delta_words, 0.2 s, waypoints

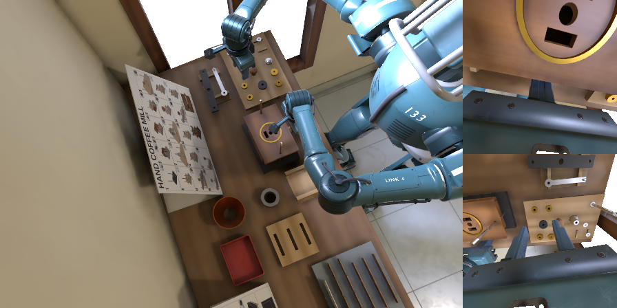R -63 1048 615, 0 100 0, -49 0 87, 44. L 102 1189 467, 0 100 1, -38 -1 92, 0. Base. Camera 1241, -8 95 31, 100 9 0

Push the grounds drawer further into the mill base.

R right 0 L left 2 near 1 tipaway 0 open 1 B500500500
